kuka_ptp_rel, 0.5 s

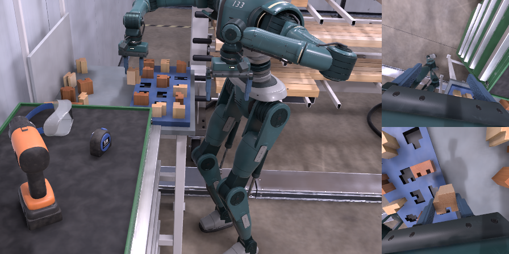R joints 77 44 -83 107 -100 90 3, 441 -170 123, 1 1 -100, 86 -50 1, 47. L joints 109 88 -96 133 -81 99 -64, 300 340 233, 0 0 -100, 94 -34 0, 110. Torso joints 459. Base. Camera 915 1345 825, -38 -77 -52, -91 42 4

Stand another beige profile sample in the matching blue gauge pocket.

R: PTP_REL {A1 0.61, A2 -11.88, A3 -2.09, A4 5.64, A5 -0.93, A6 1.71, A7 13.62}
R: GRIP(42.6)
L: PTP_REL {A1 -0.11, A2 0.01, A3 -0.11, A4 0.07, A5 -0.17, A6 -0.16, A7 0.03}
SET_torso({t1 1.1})
